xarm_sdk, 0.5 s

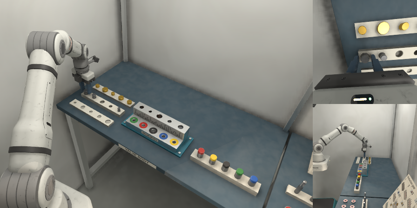R 647 292 41, 0 0 -100, -16 -99 0, 37. Base. Camera -104 -415 850, 68 28 -67, 42 -90 5
arm.set_servo_cartesian([646.6, 292.5, 41.0, -179.9, -0.2, -8.9])
arm.set_gripper_position(289)
base.move(0.0, 0.0, 0.0)

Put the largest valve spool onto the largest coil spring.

arm.set_servo_cartesian([646.6, 292.2, 41.4, -179.9, -0.2, -8.9])
arm.set_gripper_position(3)
base.move(0.1, 0.0, 0.0)
